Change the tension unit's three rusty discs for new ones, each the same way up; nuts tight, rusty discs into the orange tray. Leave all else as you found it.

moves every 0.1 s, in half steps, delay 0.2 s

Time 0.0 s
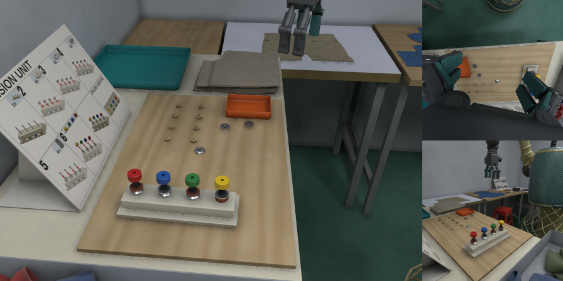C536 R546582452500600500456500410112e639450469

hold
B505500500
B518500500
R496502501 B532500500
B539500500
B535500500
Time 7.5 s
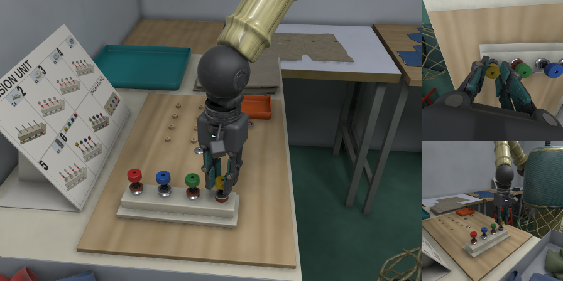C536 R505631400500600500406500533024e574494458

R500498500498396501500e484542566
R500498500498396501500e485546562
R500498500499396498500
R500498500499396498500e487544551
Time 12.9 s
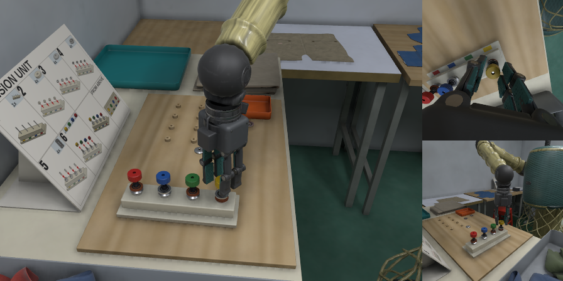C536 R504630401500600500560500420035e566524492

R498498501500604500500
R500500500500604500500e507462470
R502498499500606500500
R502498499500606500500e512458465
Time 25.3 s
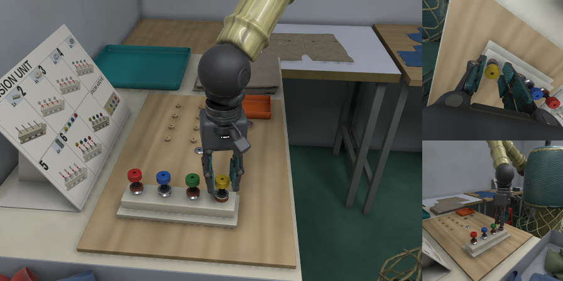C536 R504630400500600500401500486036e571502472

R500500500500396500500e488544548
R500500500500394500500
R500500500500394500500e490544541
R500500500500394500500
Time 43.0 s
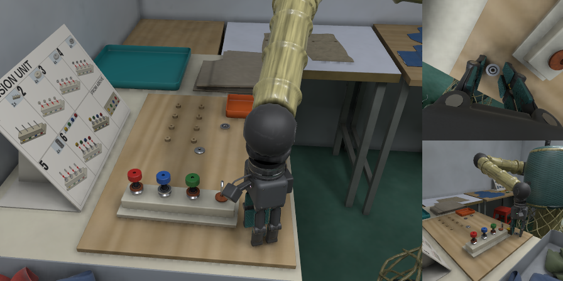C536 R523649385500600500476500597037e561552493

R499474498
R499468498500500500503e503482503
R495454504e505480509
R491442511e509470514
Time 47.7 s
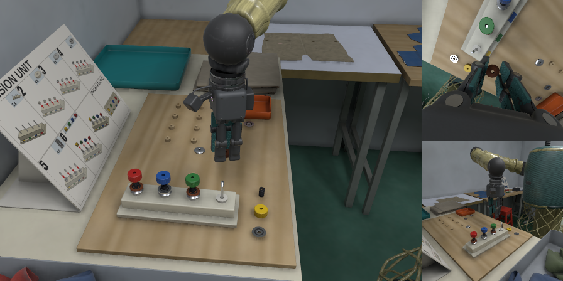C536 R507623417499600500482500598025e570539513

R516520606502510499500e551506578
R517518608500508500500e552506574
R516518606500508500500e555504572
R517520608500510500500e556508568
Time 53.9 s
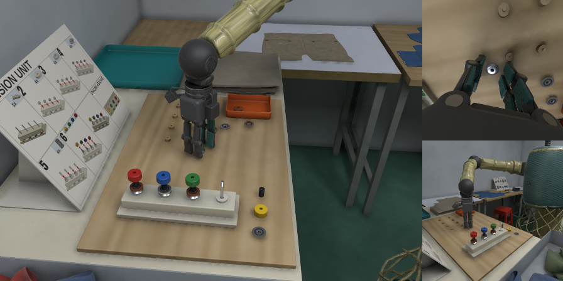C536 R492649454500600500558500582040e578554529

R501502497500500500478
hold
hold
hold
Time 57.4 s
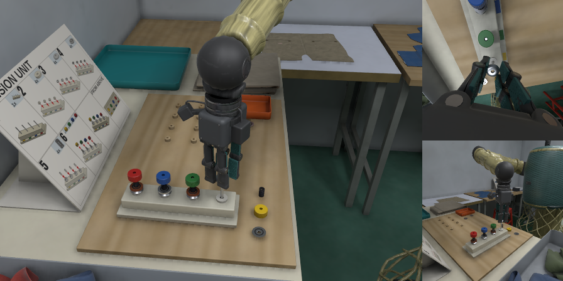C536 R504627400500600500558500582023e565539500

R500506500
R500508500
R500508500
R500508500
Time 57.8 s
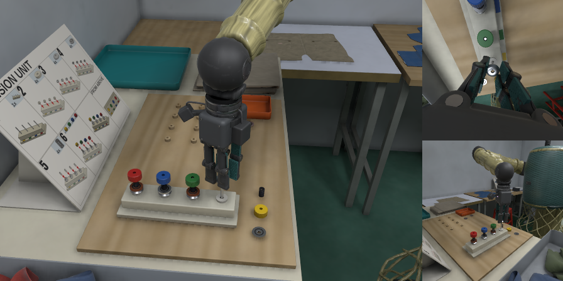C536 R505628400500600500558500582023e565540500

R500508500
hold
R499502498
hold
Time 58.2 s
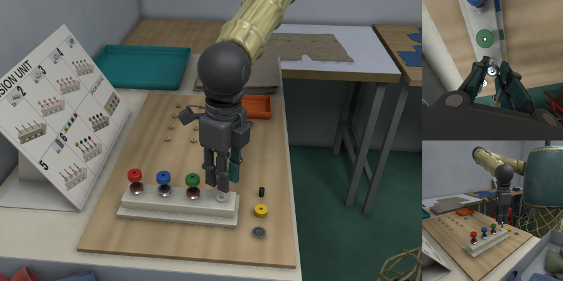C536 R505629401500600500558500582023e565540500

R502500499
hold
R500506500
R500520500
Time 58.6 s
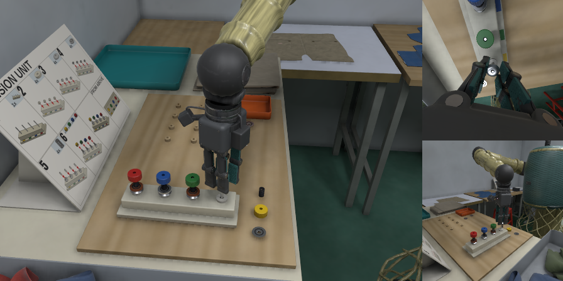C536 R505630400500600500558500582023e564540500

R500532500
R500536500e495524497
R502532499e496524499
R502524499
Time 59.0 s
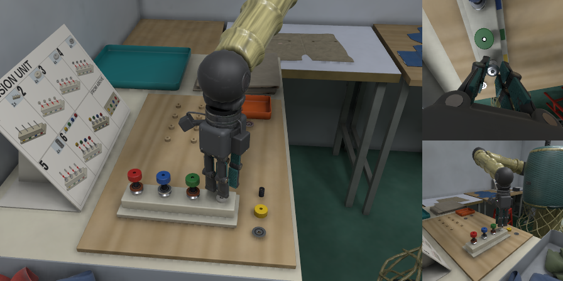C536 R505634400500600500558500582023e564542499

R501514497
R499506498
R500502500500500500514
hold
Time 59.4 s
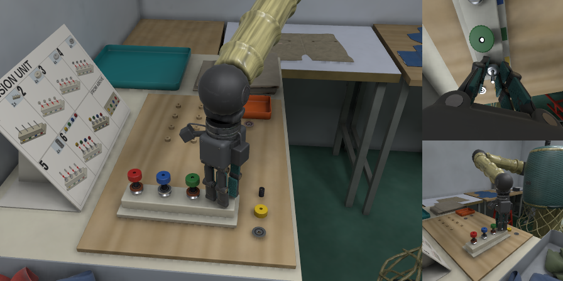C536 R505639400500600500558500582023e563546499

hold
hold
hold
hold
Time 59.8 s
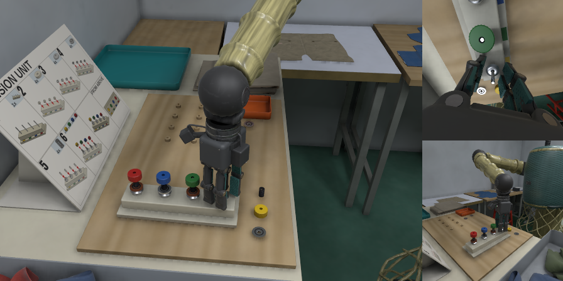C536 R505639400500600500558500582037e563546499

R500488500
R500476500
R500458500e506478506
R500448500e506478506
R501448502e506476504
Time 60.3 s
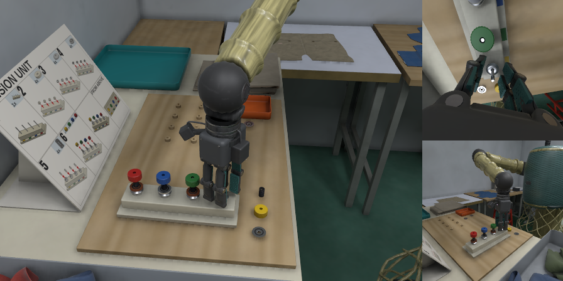C536 R505637400500600500558500582037e564544499

R504456499500500500506e505476503
R513460489500498500500e504478499
R527466479500498500497
R546490462500496500500
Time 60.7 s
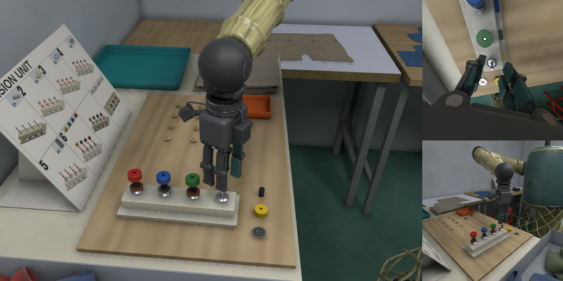C536 R505627401500600500558500582043e565539500

R563520448500494500500e493498479
R559552449500494500507e487520475
R546570460499494498500e484538476
R534568470499496498500e485540480
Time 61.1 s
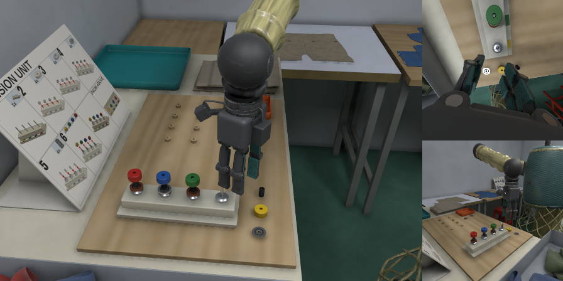C536 R514624393500600500555500583043e565535497

R524554477500496500500
R517538486
R508524493
R502512499
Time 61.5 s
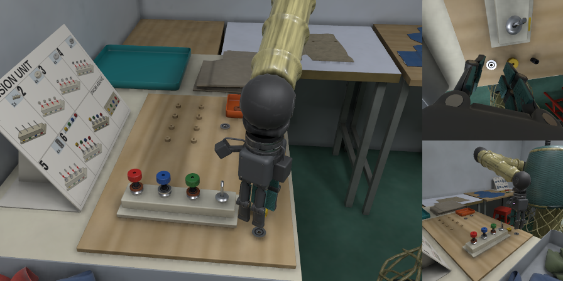C536 R522638386500600500552500585040e562542493

hold
hold
hold
R500510500
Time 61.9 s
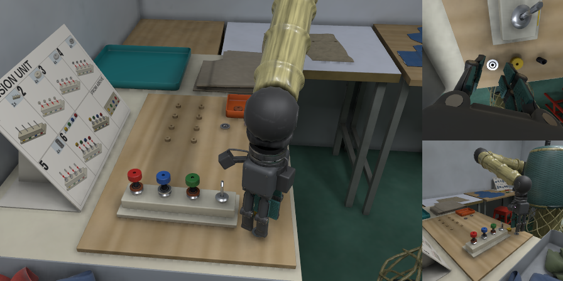C536 R523641385500600500552500585040e561544492

R500522500
R500532500e497522497
R497532499e497524499
R497526499e497518497
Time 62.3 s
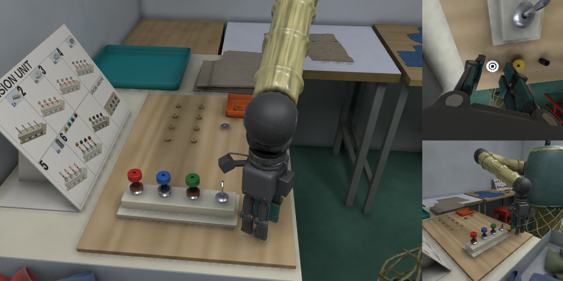C536 R523645385500600500552500585040e561544491

R498516501e497512499
R500510500e498508501
Re500502500
hold
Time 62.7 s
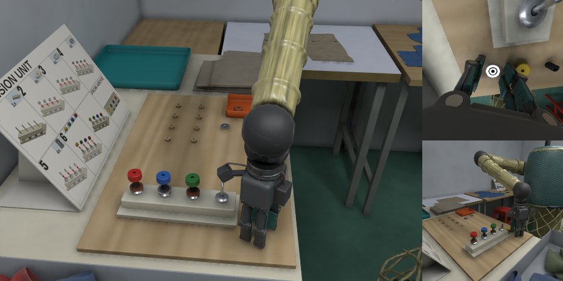C536 R523650385500600500552500585040e560549491

R502500499
hold
R500500500500500500478
hold
R500500500
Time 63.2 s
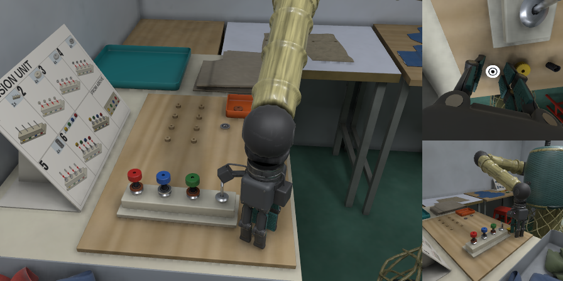C536 R523650385500600500552500585040e560549491

hold
hold
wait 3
R500488500
R500476500
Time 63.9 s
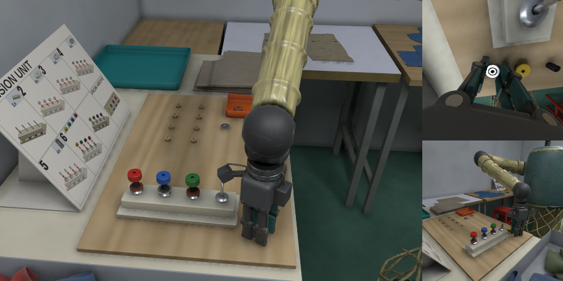C536 R523650385500600500552500585025e560549491

R500464500
R500456500e505480509
R497452503e506480511
R490448508e508474510
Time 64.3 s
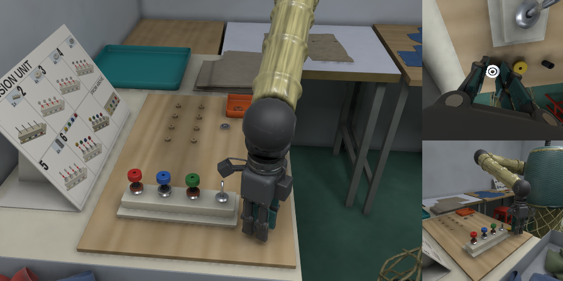C536 R523645385500600500552500585025e561545491

R480436517e511466515
R471426526e514466523
R461436536e513476525
R454456538e508488518
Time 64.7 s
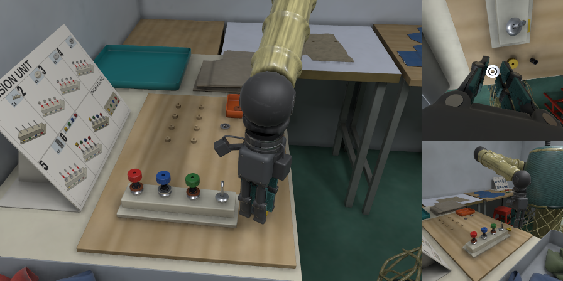C536 R520633387500600500552500585025e563540494

R451478537
R452492535
R463504529
R472512524e501512508
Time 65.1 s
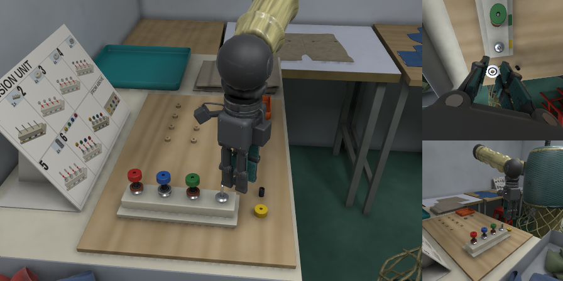C536 R511623395500600500552500585025e565536498

R483514514e501514508
R494514506
R499510503
R500506500
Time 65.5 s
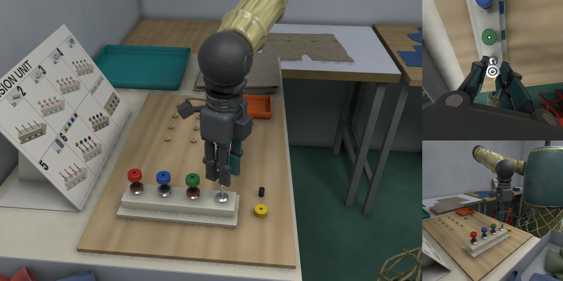C536 R505625400500600500552500585025e565538500

hold
R502502499
hold
hold
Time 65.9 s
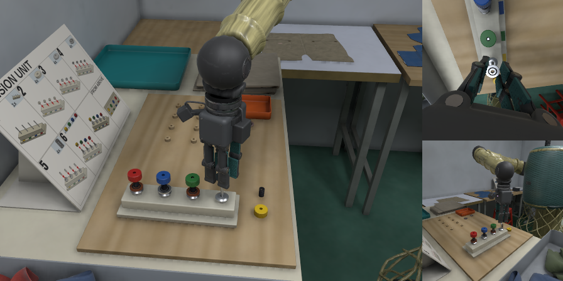C536 R504627400500600500552500585025e565539500

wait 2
R500502500
R500506500
R500508500
R500508500
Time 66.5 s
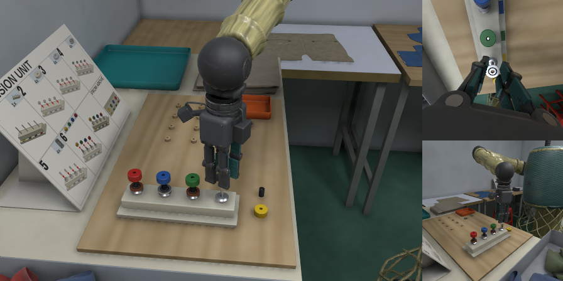C536 R505627400500600500552500585025e565539500

R499506498
R499506498
R500506500
R502506499
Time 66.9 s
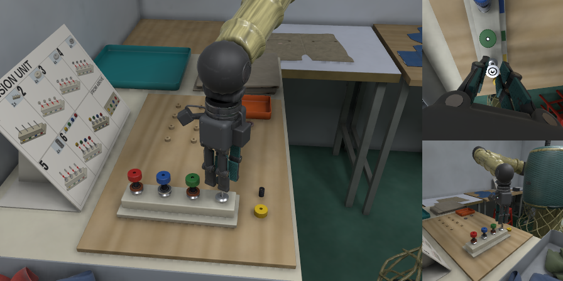C536 R504629400500600500552500585025e565540500

hold
R500500500
hold
R500500500
R500510500
R500522500
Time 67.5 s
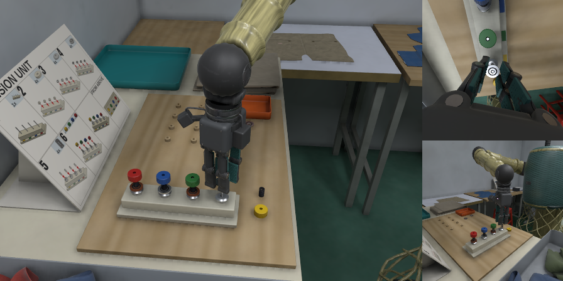C536 R504630400500600500552500585025e564540500

R500530500
R500532500e496524499
R500526500
R501516502
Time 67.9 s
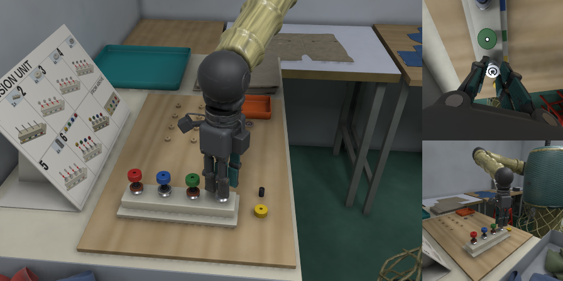C536 R504634400500600500552500585025e564542499

hold
R500502500500500500514
R500502500500500500512
hold
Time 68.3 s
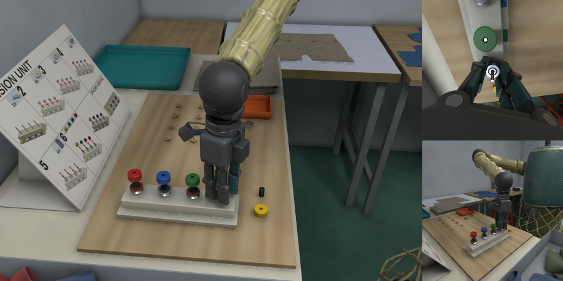C536 R505638401500600500552500585025e564545499

hold
hold
hold
R500488500
R500474500
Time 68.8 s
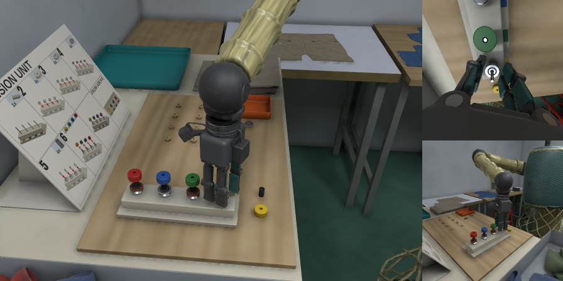C536 R504638401500600500552500585037e564545499

R502458499
R502448499e506476504
R499448498e506478504
R502456499500500500493e505478503
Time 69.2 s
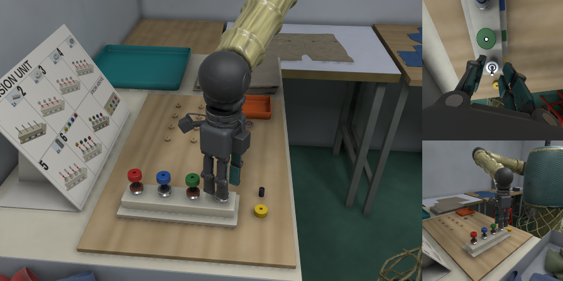C536 R505631401500600500552500585037e564541499

R515462506e511474513
R533472518e516478529
R557500532e521488546
R572530540e524500555
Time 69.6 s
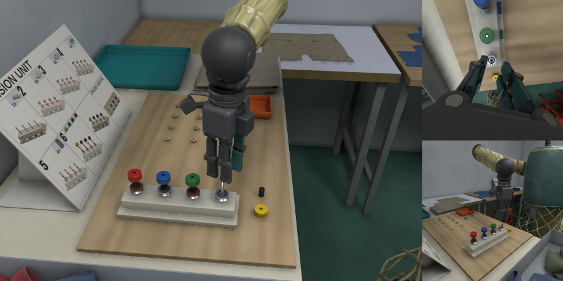C536 R507622401499600500552500585030e566536501

R571556538e521512550
R558566529e512524538
R543566522e506528525
R528556516e503524516
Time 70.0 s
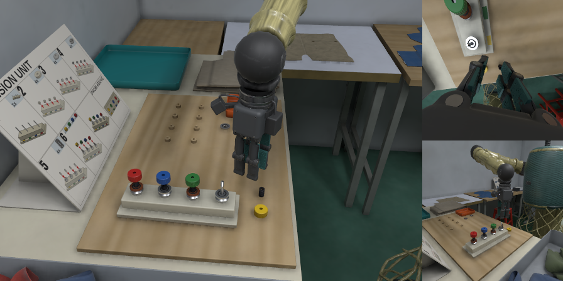C536 R521630409499600500552500585030e571536512

R516540511e501520508
R508524506e499514504
R503512501
hold
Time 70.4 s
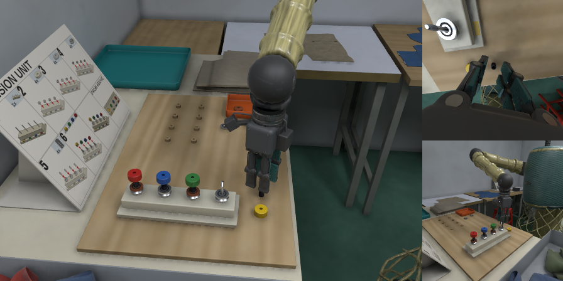C536 R526640412500600500552500585030e571541516

hold
hold
R501508502
R503520501
R503526501
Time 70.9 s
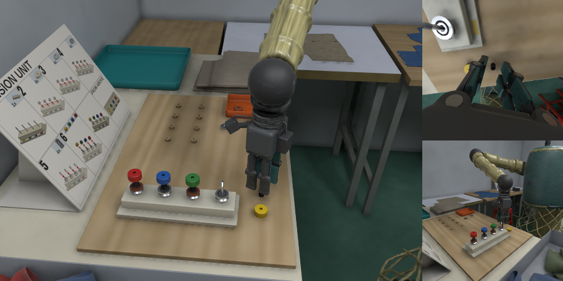C536 R526642413500600500552500585030e571542516

R500526500
R500520500e498516501
R500514500
hold
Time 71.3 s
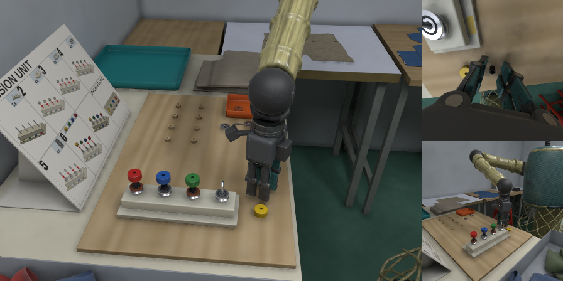C536 R527647413500600500552500585030e571544515

hold
R501500497500500500477
hold
hold
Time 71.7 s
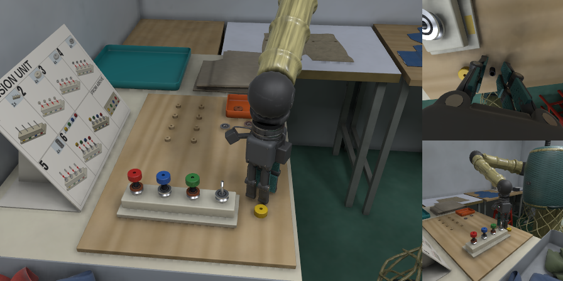C536 R527648413500600500552500585029e571545515

hold
hold
hold
R502488499
R502476499
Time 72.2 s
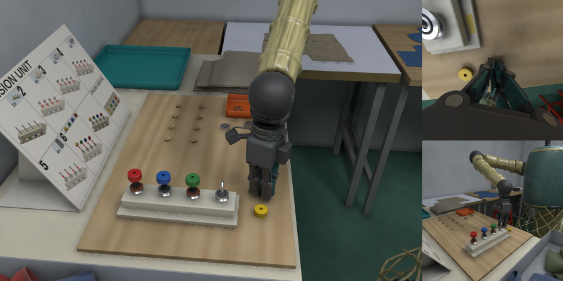C536 R527648413500600500552500585005e570545515

R502464499e506480506
R499456498e506480506
R493450498e504478501
R487446494e503476497
